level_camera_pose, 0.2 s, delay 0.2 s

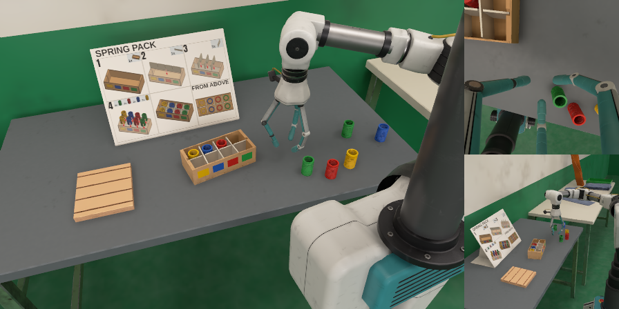R 129 616 728, -1 100 1, 100 1 5, 42, tips 0 -27 199, 24 14 199, -24 14 199. Base. Camera 713, -2 67 74, 100 3 0
R532654432499600501600501505042t500500500i500500500m500500500 B500500500

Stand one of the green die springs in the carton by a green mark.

R547659427500600500600500508042
